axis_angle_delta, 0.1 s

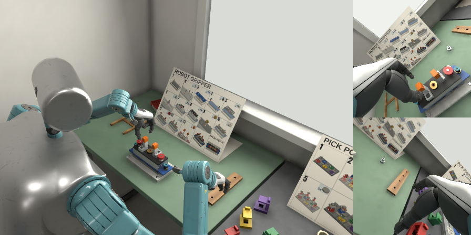R 488 -255 108, 0 0 -100, 100 0 0, 96, tips 15 -12 123, 21 106 124, 4 106 125. L 497 132 152, 0 0 -100, -100 -6 0, 28, tips 15 -17 125, 15 -77 126, 6 -43 74. Base. Camera -135 -732 970, 56 60 -57, 74 -67 3

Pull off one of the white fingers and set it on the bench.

right position: 0.0 0.0 0.0
left position: -0.1 0.0 -2.2; rotation: -0.09 -0.06 0.99 0.5; gripper: 2.1; thumb: 0.0 -0.5 0.0; index: 0.0 0.5 0.0; middle: 0.0 0.0 -0.1
base: 0.0 0.0 0.0
